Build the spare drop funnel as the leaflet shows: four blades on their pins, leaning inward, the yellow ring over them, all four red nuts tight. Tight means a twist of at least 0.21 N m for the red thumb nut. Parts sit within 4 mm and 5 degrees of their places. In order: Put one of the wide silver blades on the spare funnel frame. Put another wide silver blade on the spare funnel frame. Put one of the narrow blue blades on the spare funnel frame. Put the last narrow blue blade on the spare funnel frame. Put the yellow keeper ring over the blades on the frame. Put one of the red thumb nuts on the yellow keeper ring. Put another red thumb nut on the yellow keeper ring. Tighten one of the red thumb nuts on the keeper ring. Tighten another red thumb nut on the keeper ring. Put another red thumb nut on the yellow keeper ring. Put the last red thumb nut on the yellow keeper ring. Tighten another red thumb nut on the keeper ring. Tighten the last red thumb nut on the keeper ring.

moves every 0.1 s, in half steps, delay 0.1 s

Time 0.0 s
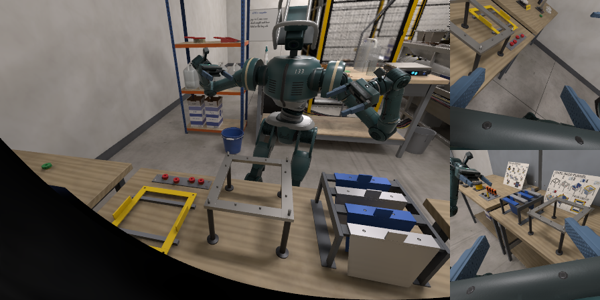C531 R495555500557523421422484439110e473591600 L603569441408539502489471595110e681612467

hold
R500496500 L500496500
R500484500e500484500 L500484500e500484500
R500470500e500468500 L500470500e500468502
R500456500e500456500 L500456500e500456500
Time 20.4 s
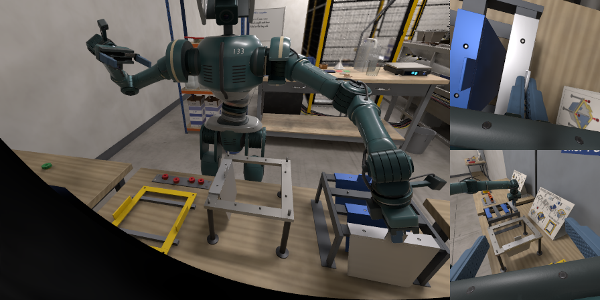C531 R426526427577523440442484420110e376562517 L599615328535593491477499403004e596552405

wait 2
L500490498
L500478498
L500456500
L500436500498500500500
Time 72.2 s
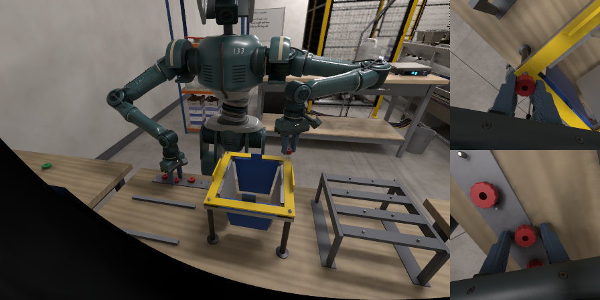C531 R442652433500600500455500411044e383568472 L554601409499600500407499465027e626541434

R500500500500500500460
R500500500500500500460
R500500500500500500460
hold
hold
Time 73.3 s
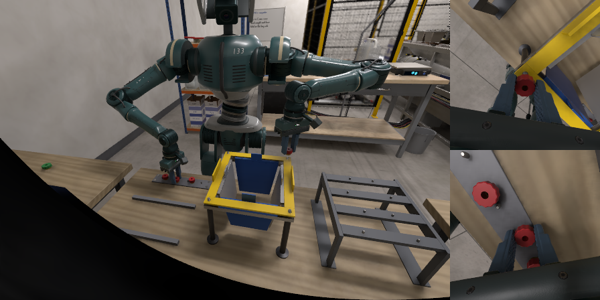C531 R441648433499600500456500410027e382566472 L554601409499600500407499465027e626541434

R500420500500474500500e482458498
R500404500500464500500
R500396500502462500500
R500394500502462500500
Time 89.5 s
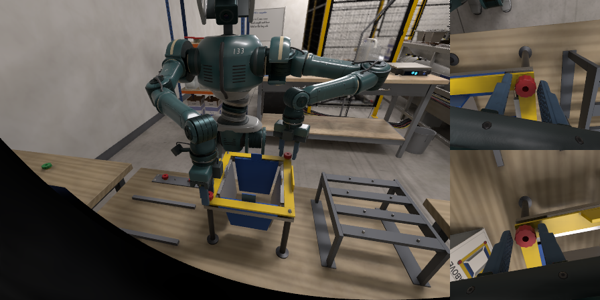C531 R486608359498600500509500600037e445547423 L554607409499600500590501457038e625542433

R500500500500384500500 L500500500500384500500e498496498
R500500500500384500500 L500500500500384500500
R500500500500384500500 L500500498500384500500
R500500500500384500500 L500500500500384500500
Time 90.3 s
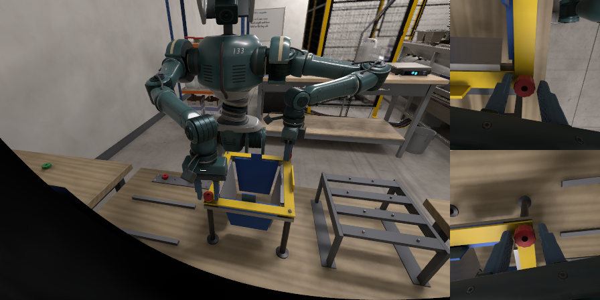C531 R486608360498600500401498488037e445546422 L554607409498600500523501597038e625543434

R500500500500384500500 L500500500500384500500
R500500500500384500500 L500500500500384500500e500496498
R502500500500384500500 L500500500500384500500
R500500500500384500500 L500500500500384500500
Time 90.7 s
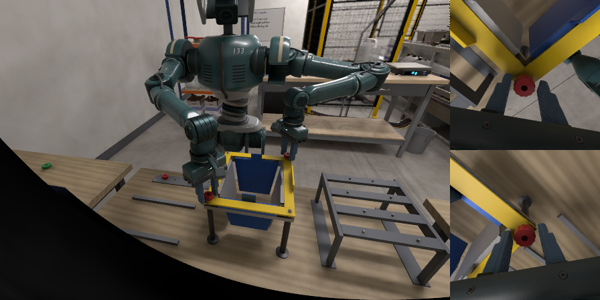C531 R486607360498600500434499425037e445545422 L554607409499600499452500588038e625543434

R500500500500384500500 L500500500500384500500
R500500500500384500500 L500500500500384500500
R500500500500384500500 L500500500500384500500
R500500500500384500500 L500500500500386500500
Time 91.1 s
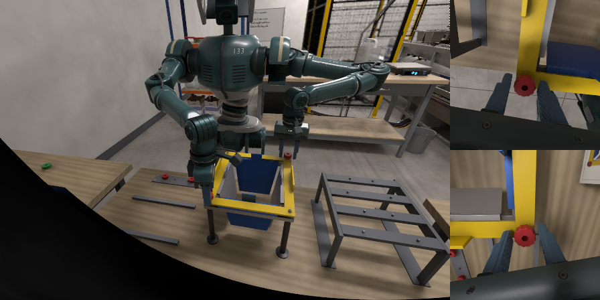C531 R486608360498600500522500403037e445545422 L554607409499600499401499513038e625544434

R500500500500384500500 L500500500500384500500
R500500500500384500500 L500500500500384500500e502498500
R500500500500386500500 L500500500500384500500
R500500500500386500500 L500500500500384500500
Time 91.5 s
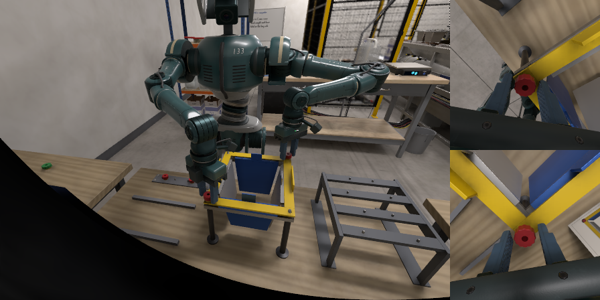C531 R486608360498600500582501443037e445544422 L554607409500600499418499443038e625544434

R500500500500384500500 L500502500500384500500
R500498498500386500500 L500500500500388500500
R500500498500422500500 L500500500500422500500
R500500500500466500500 L500500502500466500500
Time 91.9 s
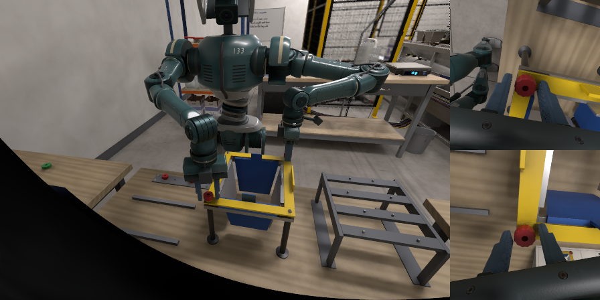C531 R486607359498600500596502529037e445544422 L554607409500600499494499400038e625545433

L500500500
R500500500500500500483 L500500500500500500482
R500500500
hold
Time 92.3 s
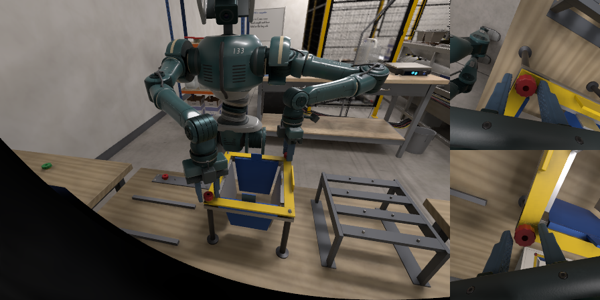C531 R486608359498600500593502536036e445544422 L554607409500600499501499400035e625545434

hold
R500500500500504500500 L500500502500504500500
R500500500500538500500 L500500502500538500500
R500500500500582500490 L500500502500582500500
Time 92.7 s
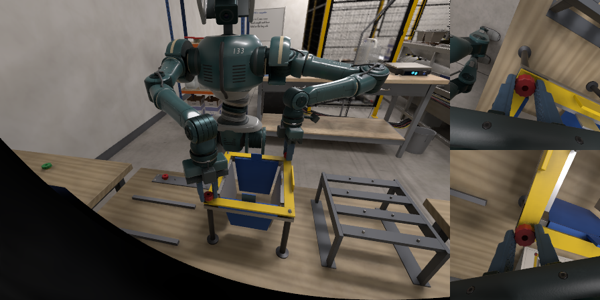C531 R486608359498600500595502533028e445544422 L554607409500600499498499400028e625545434

R500500500502608500500 L500500502500610500500e500488498
R500500500502614500500 L500500502500616500500
R500500500500616500500 L500500502500616500500
R500500500500616500500 L500500500500616500500
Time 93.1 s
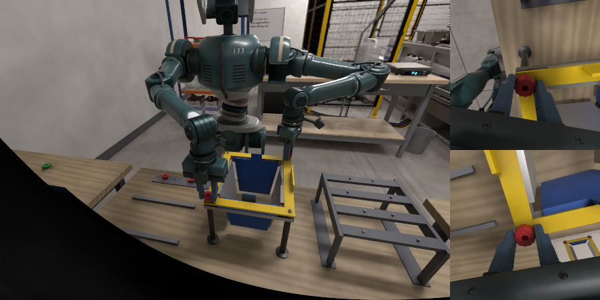C531 R486608359498600500591501458028e445544422 L554607409499600499429499429028e625543433

R500500500500616500500 L500500500500618500500
R500500500500616500500 L500500500500616500500
R502500500500616500500e500510502 L500500500500616500500
R502500500500616500500 L500500500500616500500
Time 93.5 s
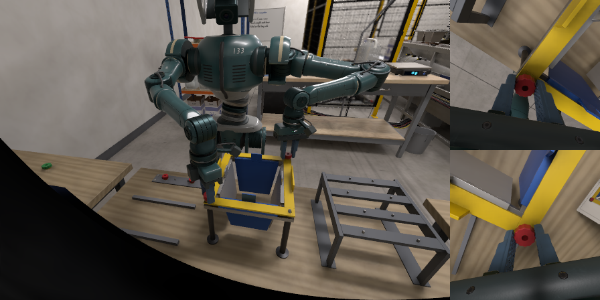C531 R486608359499600500539500408028e445544422 L554607409499600499400499495028e625543434

R502500500500616500500 L500500500500616500500
R502500500500616500500 L498500500500616500500
R502500498500616500500 L498500500500616500500
R502500498500616500500 L498500502500616500500
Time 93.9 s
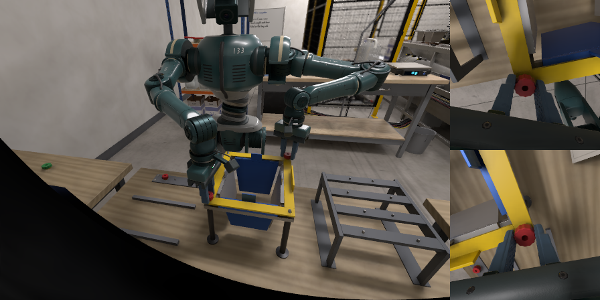C531 R486608360499600500449499414028e445546422 L554607409499600500437499578028e625543434

R500500498500616500500 L498500502498618500500
R500500498500616500500 L498500502498618500500
R500500498500616500500 L498500502500616500500
R500502498500616500500 L498500502500616500500
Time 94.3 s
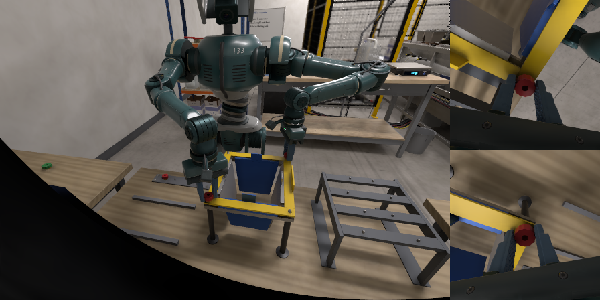C531 R486608360498600500405498470028e445546423 L555607409499600500506500600028e625543434

R500502498500616500500 L498500502500616500500e500492496
R500502498500616500500 L498500502500616500500
R500502498500616500500 L498500502500616500500
R498502498500616500500 L498500502500616500500
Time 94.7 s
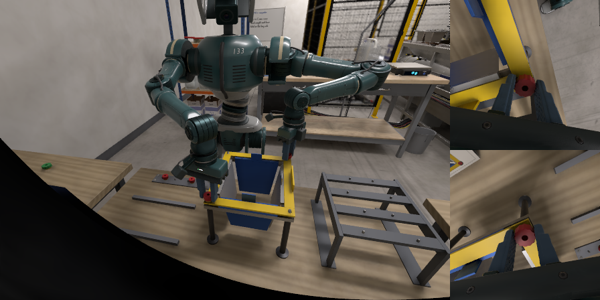C531 R487608360498600500420499559028e445547423 L554607409499600500584501555028e625542433

R498502498500616500500 L500500502500616500500
R498502498500616500500 L500500502500618500500
R498502498500616500500 L500500502500618500500
R498502500500618500500 L500500502500616500500
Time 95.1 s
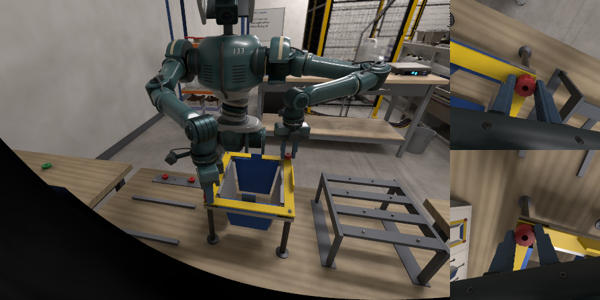C531 R487608360498600500480500598028e445547423 L554607409499600500599501484028e625542433

R498502500500618500500 L500500502500616500500
R498502500500614500500 L500500502500614500500
R498502500500578500500 L500500502500578500500
R498502500500534500500 L500500502500534500500
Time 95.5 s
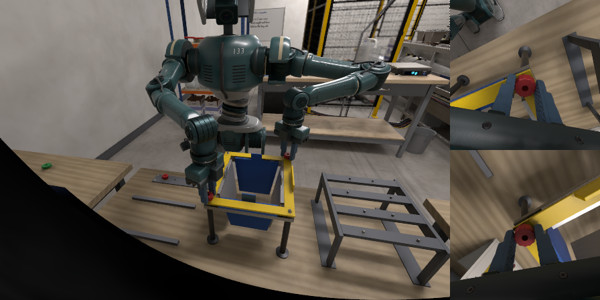C531 R487608359498600500559501581028e445548423 L554607409500600500555500417028e625542433

hold
hold
R498502500500500500510 L500500502500500500510
R498502500500500500509 L500500502500500500509
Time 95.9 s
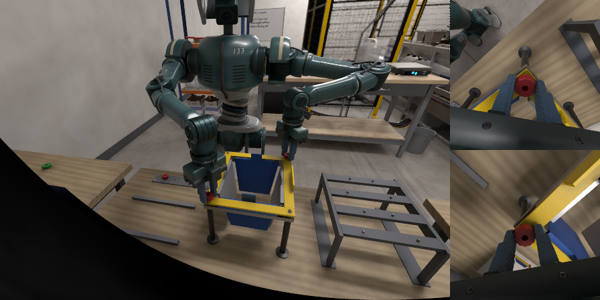C531 R487608359498600500570501571028e446548423 L554607409500600500542500409028e625542433

hold
hold
R502498500500496500500 L500500500500496500500
R502498500500468500500 L500500500500464500500e500492498
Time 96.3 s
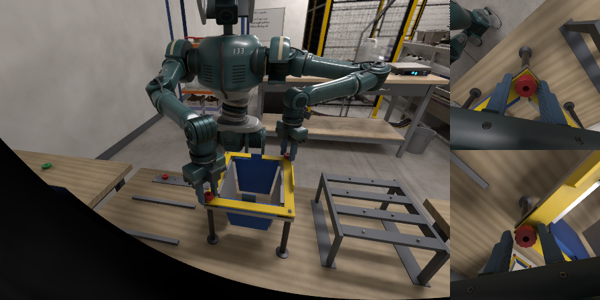C531 R486608359498600500570501571037e445548423 L554607409500600500542500409037e625542433

R500500500500432500500 L500500500500420500500
R500500500500410500500 L500500498500394500500
R500500500500404500500 L500500500500390500500
R502500500500404500500 L500500500500390500500
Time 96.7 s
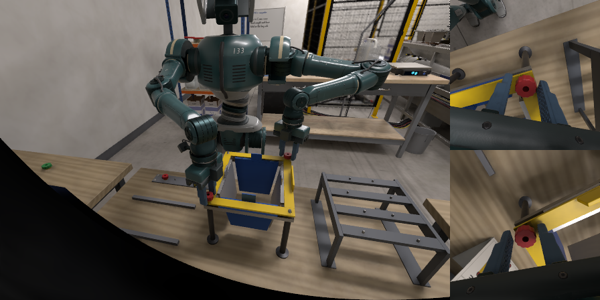C531 R486608359498600500529501596037e446547423 L554607409500600500584501446037e625542433

R500500500500404500500 L500500500500388500500
R500500500500404500500 L500500500500388500500
R500500500500404500500 L500500500500388500500
R500500500500404500500 L500500500500388500500
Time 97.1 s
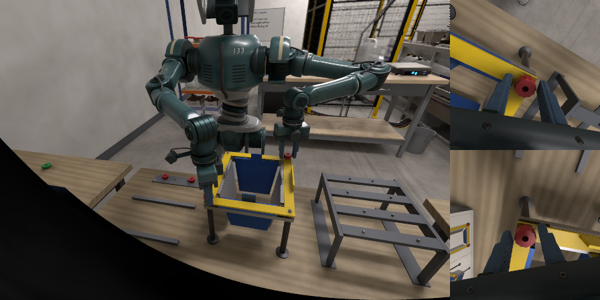C531 R486608359498600500461500592037e445547423 L554607409499600500597501523037e625543433

R500498500500404500500 L500500500500388500500
R500500500500404500500 L500500500500390500500
R500500500500404500500 L500500500500390500500e504496502
R500500500500404500500 L500500500500388500500
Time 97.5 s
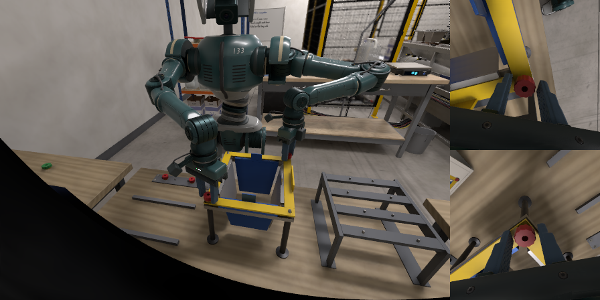C531 R486608360498600500415499553037e445546423 L554607409499600500559500581037e625543433

R500498500500404498500 L500500500500388500500
R500500500500404498500 L500500500500390500500
R500500498500404500500 L500500500498390500500
R500500498500404500500 L500500500500388500500
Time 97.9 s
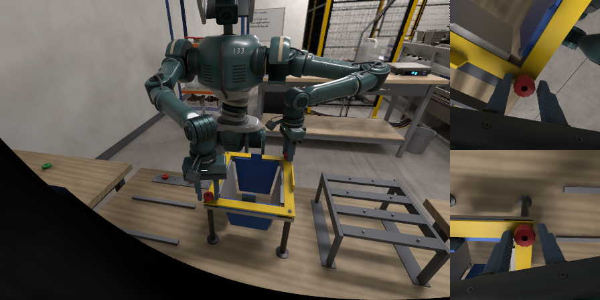C531 R486608360499600500403499478037e445546422 L554607409499600500473500596037e625543434

R500500500500404500500 L500500500500388500500
R500500502500404500500 L500500500500388500500e500494498
R500500500500404500500 L498500500500388500500
R500500500500404500500 L500500500500388500500
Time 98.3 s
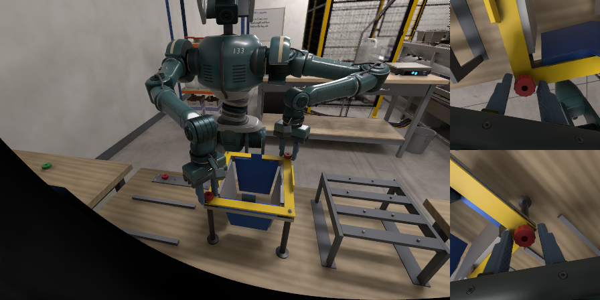C531 R486608359498600500433499426037e445545422 L554607409499600499417500556037e625543434

R502500500500404500500 L500500500500388500500
R500500500500404500500 L500500500500388500500
R500500500500404500500 L500500500500388500500
R500500500500404500500 L500500500500390500500
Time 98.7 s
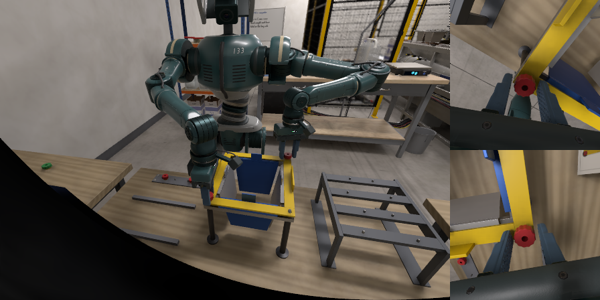C531 R487608359498600500496500400037e446545422 L554607409499600499402499478037e625543433

R500500500500406500500 L500500500500392500500
R500500500500434498500 L500500500500424500500
hold
R500500500500494500500 L500500500500494500500
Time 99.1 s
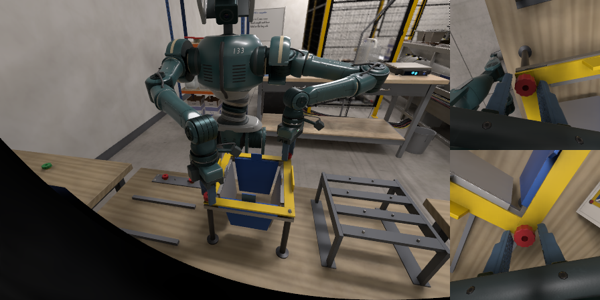C531 R486608359498600500555501416037e445545422 L554607409499600499440499420037e625544434

R500500500500500500484 L500500500500500500483
hold
R500500500
hold
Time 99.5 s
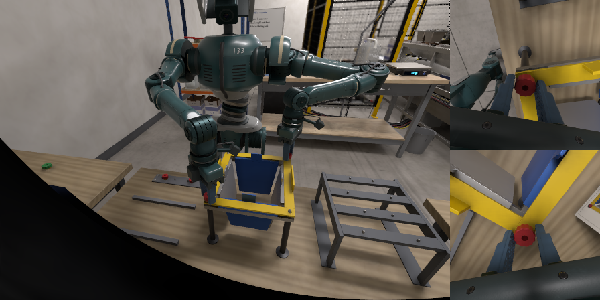C531 R486608359499600500557501418028e445545422 L554607409499600499443499418029e625544434

R500500500500502500500 L500500500500502500500
R500500500500530500493 L500500500500536500500
R500500500500566500500 L500500500500580500500
R502500500500586500504 L500500500500606500500
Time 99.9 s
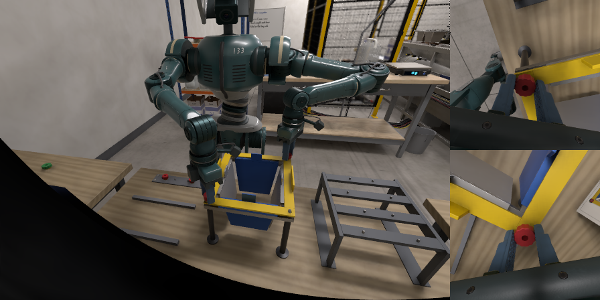C531 R486608359499600500544500410027e445545422 L554607409499600499429499429028e625544434

R502500500500592500500 L500500500500610500500e500492498
R502500500500592500500 L500500500500612500500
R502500500500592500500 L500500500500612500500
R502500500500592500500 L500500500500612500500
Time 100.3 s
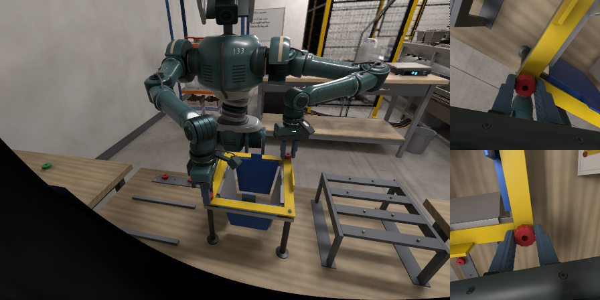C531 R486608360499600500480499402027e445545422 L554607409499600499400499501028e625543434

R500500498500592500500 L498500500500612500500
R500500498500592500500 L498500500498612500500
R500500498500592500500e502508502 L498500500498612500500
R500500498500592500500 L498500500500612500500
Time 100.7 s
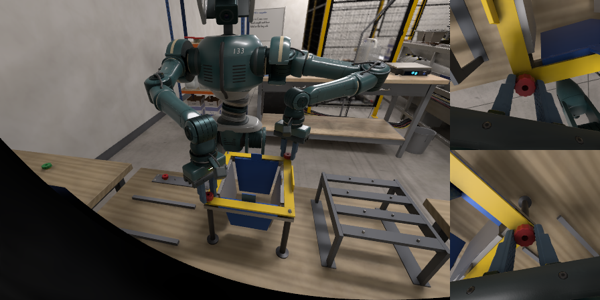C531 R486608360498600499424498435027e445545422 L555607409499600499432500573028e625543434

R500500498500592500500 L498500500500612500500
R500500498500592500500 L498500500500612500500
R500500498500592500500 L498500502500612500500
R500500498500592500500 L498500502500612500500
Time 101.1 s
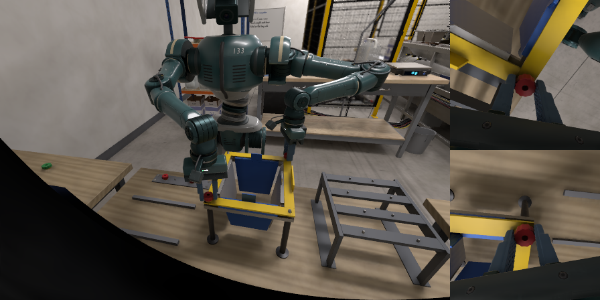C531 R486608360498600499400498495027e445546423 L555607409499600500505500600028e625543434

R500500498500594500500 L498500502500614500500e500492496
R500500498500596500500 L500500502500614500500
R500500500500596500490 L500500500500614500490
R500500500500594500500 L500500500500616500500
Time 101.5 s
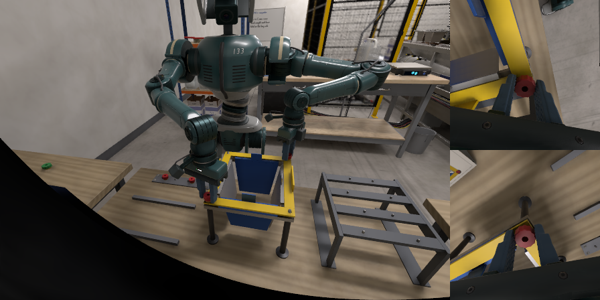C531 R486608359498600499424499565028e445547423 L554607409499600500581501558027e625542433

R502500502500590500500 L500500500498614500500
R502500500500566500500 L500500500498580500500
L500500500500536500500
hold
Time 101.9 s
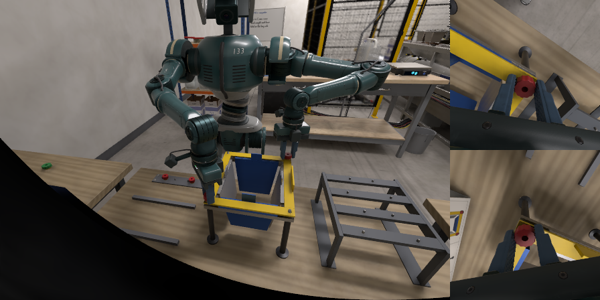C531 R486608359498600500458500591028e445547423 L554607409499600500600501508027e625542433

hold
R500500500500522500500
R500500500500540500500
R500500500500532500500
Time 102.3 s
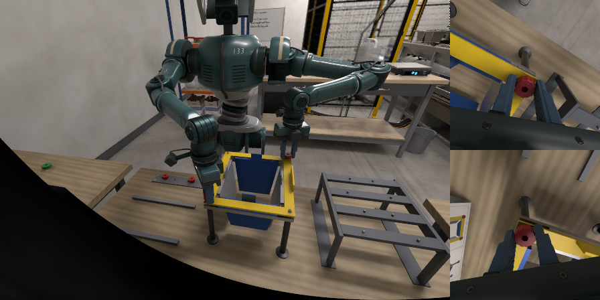C531 R487608360498600500467500595028e446547423 L554607409499600500600501507027e625542433

hold
R498500498
hold
hold
R498500498500504500517 L500500498500500500517
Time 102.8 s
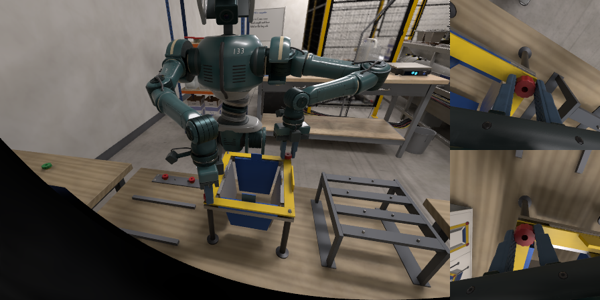C531 R487608360498600500476500597027e446547423 L554607409499600500600501506027e625542433

hold
hold
hold
hold
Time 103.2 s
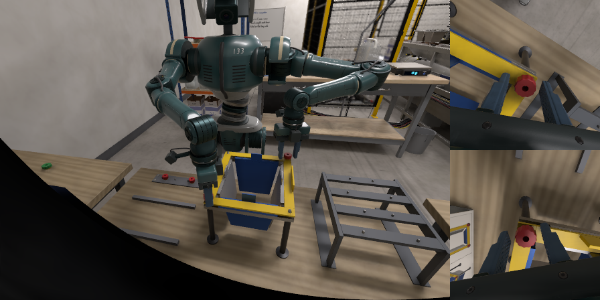C531 R486608359498600500477500597044e446547423 L554607409499600500600501506044e625542433

hold
R500472500500498500500 L500472502500498500500
R496444502500492500500 L496444502500494500500
R478438512500482500500 L474434504500488500500
R460456524500472500500 L446446509500482500500
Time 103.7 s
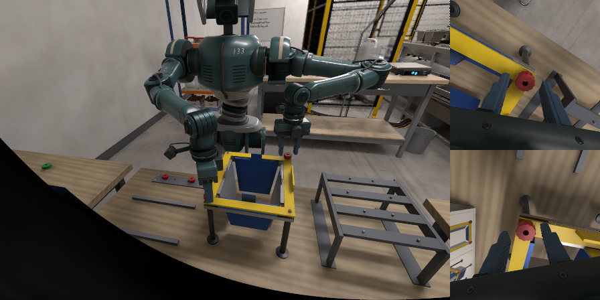C531 R486602359498600500475500597044e444544422 L554601409499600500600501508044e625541433

R452478523500466500500 L418468515500478500500e445514419
R456496524500462498500 L404488519500476500500e419520405
R450504529502460500500e434512517 L398498523500478500500
R436508535502460500500 L396500527500478500500
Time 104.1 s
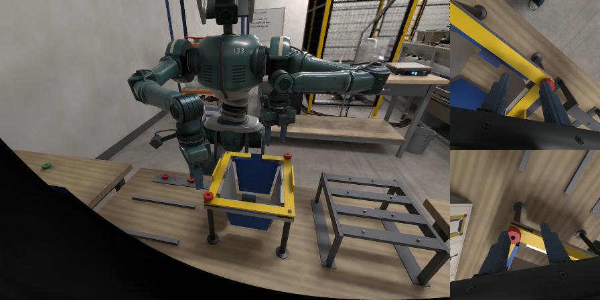C531 R476597365499600499450500587044e427543425 L537594413499600500597501525044e609545414

R428510539500460500500 L396500527500478500500
R428510541500460500500 L396500527500478500500
R430510541500460500500 L396500525500478502500
R428508539502460500500 L396500525500478502500
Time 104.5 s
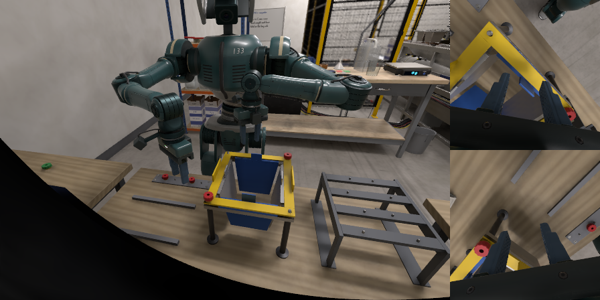C531 R462599373499600499427500568044e410545432 L515594419500600500592500539044e584550399

R428508539502460500500 L394500523500478500500
R428508539502460500500 L394500523500480500500
R428510541500460500500 L396500525500480502500e388498489
R428510539500460500500 L396500525500478502500e390498499
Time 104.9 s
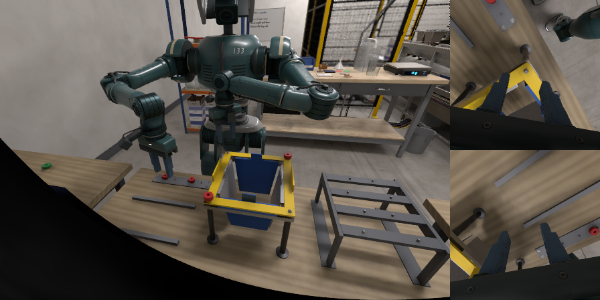C531 R446601381499600500410499544044e396545442 L493594424500600501585500553044e558551395

R430508539500460500500 L396504523500476502500
R428508539502460500500 L398512523500474502500
R428510539502460500500 L404526521500472502500
R428510539500460500500 L412544521500472502500
